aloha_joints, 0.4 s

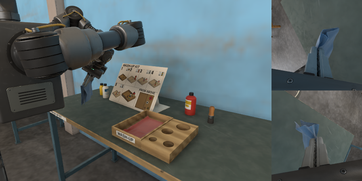R joints 100 -6 -94 89 -56 31 148, 377 161 185, -40 38 -83, -61 56 55, 3. L joints 122 5 -143 93 -76 47 20, 472 264 187, -41 38 -83, 61 -57 -55, 2. Torso joints 754. Base. Camera -55 -724 401, 66 70 -27, 72 -69 -2
[2.124, 0.093, -2.492, 1.627, -1.322, 0.828, 0.350, 0.02, 1.743, -0.109, -1.646, 1.546, -0.985, 0.534, 2.578, 0.02, 0.754, 0.000, 0.000, 0.000]

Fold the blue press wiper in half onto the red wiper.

[2.124, 0.089, -2.491, 1.625, -1.323, 0.827, 0.353, 0.02, 1.742, -0.103, -1.647, 1.552, -0.985, 0.535, 2.576, 0.03, 0.754, 0.000, 0.000, -0.023]
